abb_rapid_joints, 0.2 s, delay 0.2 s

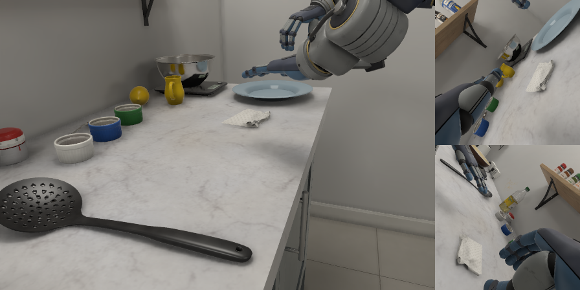R joints 95 80 97 87 -32 69 -64, 607 -439 1070, 20 24 -95, 61 73 31, 33, tips 12 17 105, 18 62 106, 3 62 105, -11 63 102. L joints -78 31 -52 139 -26 -44 34, 588 -139 1004, 30 -19 -93, -74 57 -35, 25, tips 47 -87 62, 22 -121 81, 4 -129 86, -15 -122 82. Torso joints 565. Camera 469 441 1167, 36 -85 -38, -93 -37 -4
T_ROB_R: MoveAbsJ [95.2,80.2,96.7,86.7,-32.5,68.5,-64.0], vmax, fine, tool0;
T_ROB_R: g_MoveTo 32.7;
T_ROB_R: Set_thumb [12.4,16.6,104.5];
T_ROB_R: Set_index [17.7,61.7,105.5];
T_ROB_R: Set_middle [3.1,62.1,105.3];
T_ROB_R: Set_ring [-10.6,62.9,102.1];
T_ROB_L: MoveAbsJ [-77.8,30.8,-52.3,138.8,-25.6,-43.6,34.5], vmax, fine, tool0;
T_ROB_L: g_MoveTo 24.9;
T_ROB_L: Set_thumb [46.5,-87.1,62.2];
T_ROB_L: Set_index [22.4,-120.6,81.1];
T_ROB_L: Set_middle [3.9,-128.5,86.1];
T_ROB_L: Set_ring [-14.6,-121.7,81.6];
Set_torso [565.3];

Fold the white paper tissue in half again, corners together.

Stop;
